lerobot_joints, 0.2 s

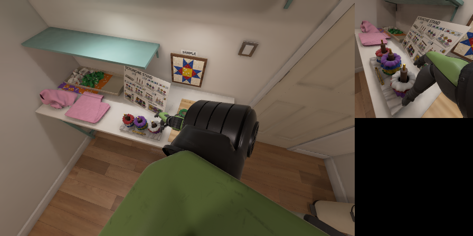R joints -25 28 104 -33 69, 393 -306 884, 34 29 -90, 78 -62 9, 96, tips 15 -12 123, 24 106 124, 6 106 125, -10 40 66. Torso joints 873. Base. Head -58 60. Camera 85 -57 1611, 26 -42 -87, -85 -53 0
{"j1.pos": -25.3, "j2.pos": 27.5, "j3.pos": 104.1, "j4.pos": -32.6, "j5.pos": 68.8, "grip.pos": 100, "thumb_x.pos": 15.1, "thumb_y.pos": -12.0, "thumb_z.pos": 123.0, "index_x.pos": 23.6, "index_y.pos": 106.1, "index_z.pos": 124.0, "middle_x.pos": 6.4, "middle_y.pos": 106.4, "middle_z.pos": 125.4, "ring_x.pos": -9.9, "ring_y.pos": 40.0, "ring_z.pos": 65.6, "t1.pos": 872.6, "forward.pos": 0.0, "left.pos": 0.0, "turn_left.pos": 0.0, "pan.pos": -58.0, "tilt.pos": 60.1}

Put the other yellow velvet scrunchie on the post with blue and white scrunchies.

{"j1.pos": -33.1, "j2.pos": 32.7, "j3.pos": 101.8, "j4.pos": -19.8, "j5.pos": 69.5, "grip.pos": 100, "thumb_x.pos": 15.3, "thumb_y.pos": -11.8, "thumb_z.pos": 123.7, "index_x.pos": 23.5, "index_y.pos": 106.1, "index_z.pos": 124.0, "middle_x.pos": 6.4, "middle_y.pos": 106.6, "middle_z.pos": 125.3, "ring_x.pos": -9.7, "ring_y.pos": 40.0, "ring_z.pos": 65.8, "t1.pos": 872.6, "forward.pos": 0.0, "left.pos": -0.1, "turn_left.pos": 0.0, "pan.pos": -58.0, "tilt.pos": 60.1}
